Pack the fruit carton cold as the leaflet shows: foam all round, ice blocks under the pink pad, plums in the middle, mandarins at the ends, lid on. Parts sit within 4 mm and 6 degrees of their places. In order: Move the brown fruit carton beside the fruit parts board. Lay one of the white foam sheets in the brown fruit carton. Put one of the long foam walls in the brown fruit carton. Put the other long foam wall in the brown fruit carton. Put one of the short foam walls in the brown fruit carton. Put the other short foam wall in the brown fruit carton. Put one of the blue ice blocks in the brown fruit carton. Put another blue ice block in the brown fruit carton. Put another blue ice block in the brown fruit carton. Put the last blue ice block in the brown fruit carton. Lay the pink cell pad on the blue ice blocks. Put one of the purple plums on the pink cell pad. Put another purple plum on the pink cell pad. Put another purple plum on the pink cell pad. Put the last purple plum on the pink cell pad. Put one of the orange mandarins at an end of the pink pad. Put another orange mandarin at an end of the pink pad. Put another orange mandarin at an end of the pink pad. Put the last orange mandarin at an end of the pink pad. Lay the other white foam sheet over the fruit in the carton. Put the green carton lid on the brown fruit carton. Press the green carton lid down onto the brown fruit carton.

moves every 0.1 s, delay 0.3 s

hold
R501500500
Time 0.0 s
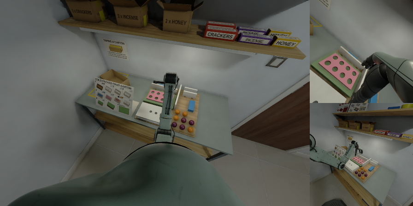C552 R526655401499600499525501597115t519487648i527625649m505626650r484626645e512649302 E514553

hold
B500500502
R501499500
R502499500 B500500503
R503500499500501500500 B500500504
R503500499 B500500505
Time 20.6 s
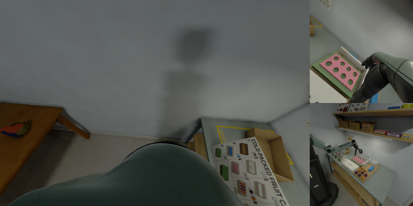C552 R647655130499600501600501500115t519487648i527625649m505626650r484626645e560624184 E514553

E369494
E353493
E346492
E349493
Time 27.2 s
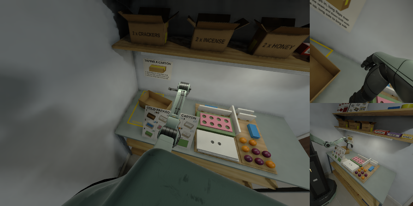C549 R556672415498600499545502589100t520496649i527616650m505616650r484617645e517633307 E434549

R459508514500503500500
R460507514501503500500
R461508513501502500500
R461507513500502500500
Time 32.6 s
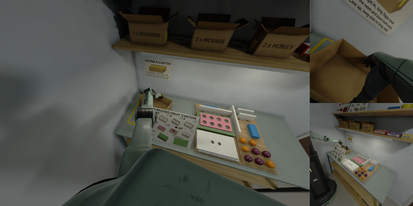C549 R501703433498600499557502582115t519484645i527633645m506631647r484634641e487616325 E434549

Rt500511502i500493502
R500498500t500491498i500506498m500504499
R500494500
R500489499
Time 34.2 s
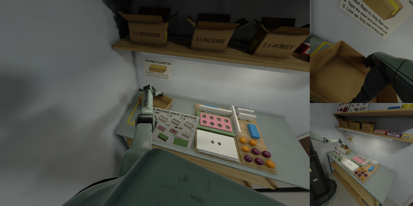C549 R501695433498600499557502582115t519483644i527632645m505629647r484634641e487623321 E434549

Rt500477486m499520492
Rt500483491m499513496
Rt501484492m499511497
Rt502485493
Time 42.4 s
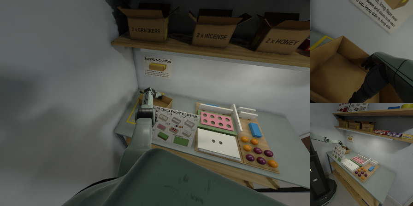C549 R501702434498600499557501582112t519490648i527621650m505622650r484623645e487616325 E434549

Rt500490494i500512493m500510494
Rt502489494i500507495m500511494
Rt500487494i500502498m499513495
Rm499512496
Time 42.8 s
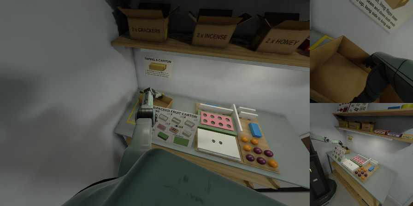C549 R501702434498600499557502582115t519483644i527634645m506629646r484636640e487616325 E434549

Rt500490496m499509498
Rt501492497i500497501m500507499
Rt502496498i500496502m500506499
hold
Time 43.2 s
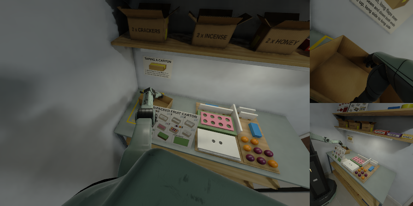C549 R501702434498600499557502582115t518484644i527637642m506629644r484638638e487616325 E434549

Rt501494498i500499500
Ri500501499m499508498
Rt501491498i500502499
R500497500t502491497i500502499
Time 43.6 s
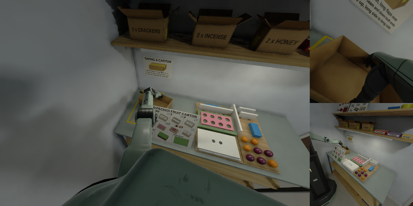C549 R501702434498600499557502582115t518487644i527634644m506629645r484637639e487616325 E434549

R500493500
R500487500t501491496
R500479500i500501500
R502475499m500509497
R503472499
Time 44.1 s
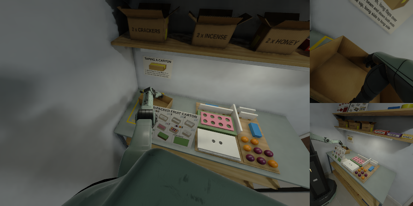C549 R501701434498600499557502582115t519486645i527636642m506629645r484637639e487618324 E434549

R507472498
R510473497
R515475496500501500500
R519476495
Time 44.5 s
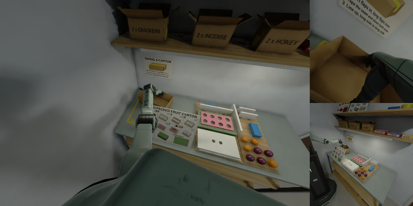C549 R502690434498600500557501582115t518485644i527637642m506628645r484637639e488624321 E434549

R524480493
R529484492499501500500t501490497
R532487491
R534491491500501500500
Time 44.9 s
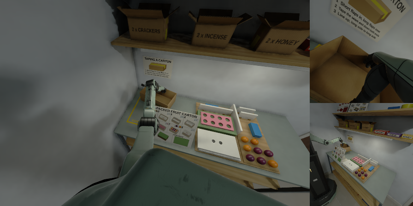C549 R508679432498600500558501582115t518485644i527637642m506628645r484637639e491627318 E434549

R534494490
R534494489500501500500
R535493489
R535493489499502500500
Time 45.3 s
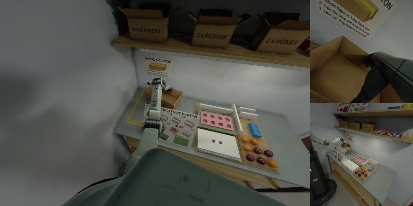C549 R522674428498600500559501581115t518484644i527637642m506629645r484637639e497629316 E434549

R534494489
R534493491500501499500
R531494492500501499500
R526494493
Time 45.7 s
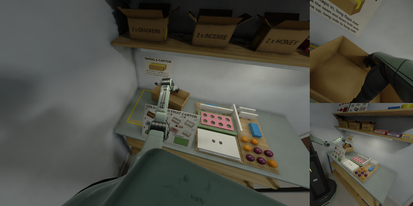C549 R537671423498600499560502580115t518484644i527637642m506629645r484637639e505630314 E434549

R520496494500501500500
R514497496
R507498498
R503499499
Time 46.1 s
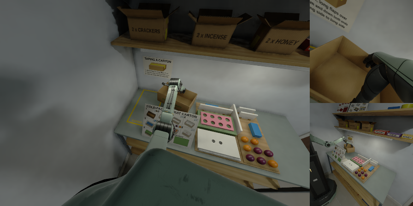C549 R551669420498600499561502579115t518484644i527637642m506629645r484637639e511630313 E434549

hold
hold
hold
R504499497500501500500
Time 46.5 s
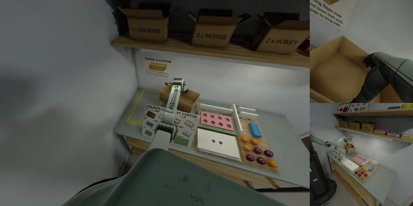C549 R555668418498600499562502579115t518484644i527637642m506629645r484637639e513629312 E434549

R510498495500502500500
R517498493500503500500
R522498491501504500500
R529499489500506500500
R534499488500507500500
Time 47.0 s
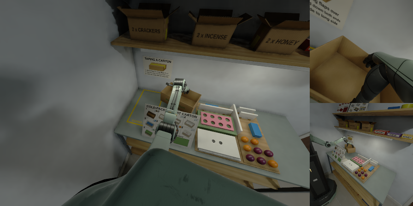C549 R558668417498600499563502577115t518484644i527637642m506629645r484637639e514630312 E434549

R538498487500507500500
R541500485500508500500
R541499484500508499500
R540498483500508499500
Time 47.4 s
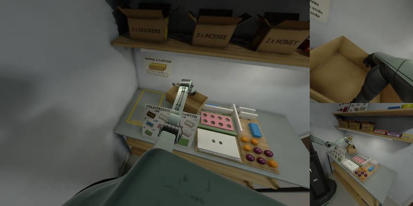C549 R572668412498600500570502571115t518484644i527637642m506629645r484637639e519629310 E434549

R538497482500509499500
R538499479500510500500
R536499478500511500500
R535498477500512499500
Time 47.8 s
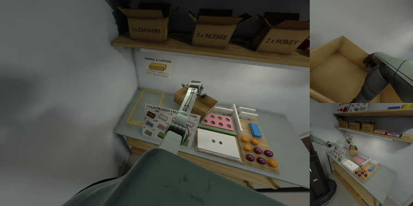C549 R590668405498600500579501562115t518484644i527637642m506629645r484637639e526626309 E434549

R533498475500512499500
R531498473500513500500
R529498471500514500500
R528499469500514499500
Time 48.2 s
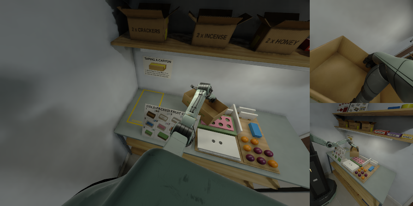C549 R605667395498600500588501547115t518484644i527637642m506629645r484637639e533625306 E434549

R526501468499514499500
R525500469499514500500
R523499471499514500500
R522498472500513499500
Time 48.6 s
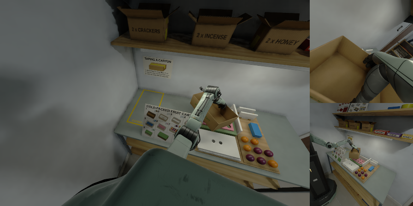C549 R618667382498600501596501527115t518484644i527637642m506629645r484637639e538625302 E434549

R518499476500511499500
R514500480499509500500
R510500486499506500500
R507499491500504500500
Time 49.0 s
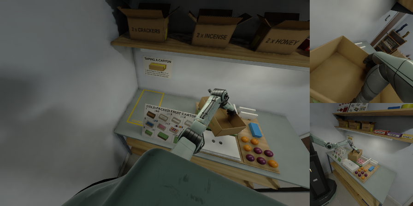C549 R628667369499600501600501507115t518484644i527637642m506629645r484637639e542626299 E434549

R503499496500502500500
hold
hold
hold
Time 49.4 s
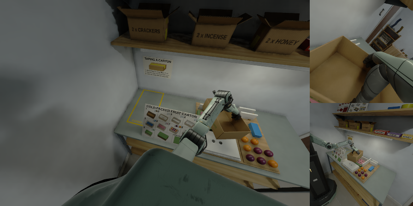C549 R632667363499600501600501498115t518484644i527637642m506629645r484637639e544625297 E434549

hold
B499500500
B495500500
B488500500
B482500500
B476500500
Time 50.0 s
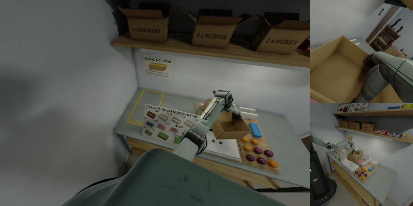C549 R633667363499600501600501498115t518484644i527637642m506629645r484637639e544625297 E434549

B470500501
B464500501
B460500500
B455500500
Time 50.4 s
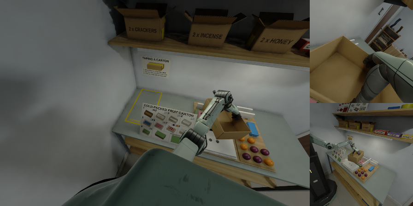C549 R633667363499600501600501498115t518484644i527637642m506629645r484637639e544625297 E434549

B451500501
B447500501
B443500500
B441500500
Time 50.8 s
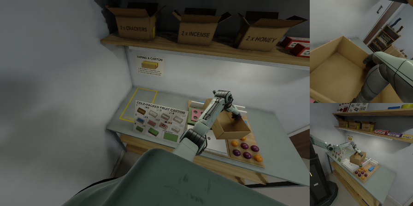C549 R633667363499600501600501498115t518484644i527637642m506629645r484637639e544625297 E434549

B439500501
B437500501
B435500501
B436500500
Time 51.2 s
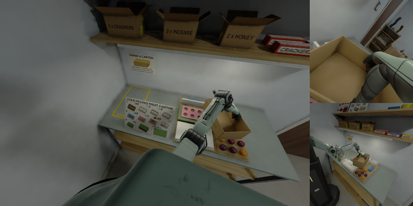C549 R633667363499600501600501498115t518484644i527637642m506629645r484637639e544625297 E434549

B436500500
B437500501
B438500501
B440500500
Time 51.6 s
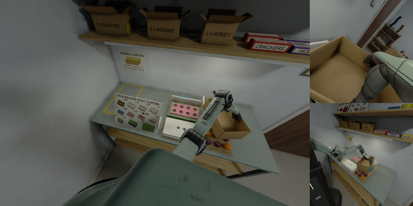C549 R632667363499600501600501498115t518484644i527637642m506629645r484637639e544625297 E434549

B443500500
B446500501
B450500501
B454500500
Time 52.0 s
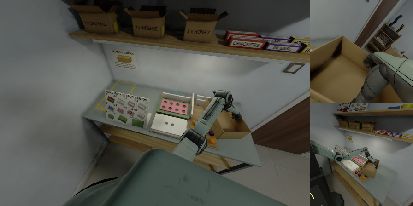C549 R632667363499600501600501498115t518484644i527637642m506629645r484637639e544625297 E434549

B458500500
B463500500
B469500500
B475500500
